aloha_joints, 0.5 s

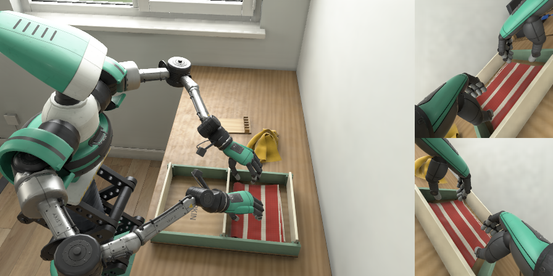R joints 86 49 -86 103 50 -41 39, 607 -87 94, 22 13 -97, 84 48 26, 42, tips 14 18 124, 21 76 125, 4 76 125, -13 76 122, -27 78 110. L joints 88 44 -89 107 36 -54 62, 595 62 93, 25 -8 -97, -92 30 -26, 45, tips 15 -17 124, 21 -77 125, 4 -77 125, -13 -77 122, -28 -79 109. Torso joints 214. Base. Camera 604 -747 975, -13 74 -66, 98 18 0
[1.527, 0.765, -1.548, 1.865, 0.620, -0.934, 1.086, 0.46, 0.015, -0.017, 0.124, 0.021, -0.077, 0.125, 0.004, -0.077, 0.125, -0.013, -0.077, 0.122, -0.028, -0.079, 0.109, 1.507, 0.851, -1.506, 1.789, 0.881, -0.708, 0.684, 0.44, 0.014, 0.018, 0.124, 0.021, 0.076, 0.125, 0.004, 0.076, 0.125, -0.013, 0.076, 0.122, -0.027, 0.078, 0.110, 0.214, 0.000, 0.000, 0.000]

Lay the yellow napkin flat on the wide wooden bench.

[1.573, 0.785, -1.502, 1.919, 0.674, -0.991, 1.063, 0.61, 0.015, -0.010, 0.124, 0.021, -0.083, 0.125, 0.004, -0.083, 0.125, -0.013, -0.084, 0.122, -0.028, -0.086, 0.109, 1.545, 0.889, -1.463, 1.854, 0.914, -0.751, 0.683, 0.61, 0.015, 0.010, 0.124, 0.021, 0.083, 0.125, 0.004, 0.083, 0.125, -0.013, 0.083, 0.122, -0.028, 0.086, 0.109, 0.214, 0.000, 0.000, 0.000]
